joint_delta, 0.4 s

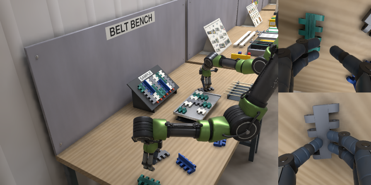R joints 18 21 67 -19 -51 -151, 622 -426 851, 0 -1 -100, -76 65 0, 6, tips 0 -11 145, 12 12 147, -12 12 147. L joints 37 18 80 38 -112 69, 500 453 901, 5 2 -100, 12 -99 -2, 16, tips 0 17 145, 12 -16 147, -12 -16 146. Torso joints 719. Base. Camera 36 1111 1641, 54 -71 -45, -82 -57 -8

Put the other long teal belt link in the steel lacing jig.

R483476583474423551494t500516492i500488495m500489495 L524575340463509410499t500500500i500499500m500500500 B500500500
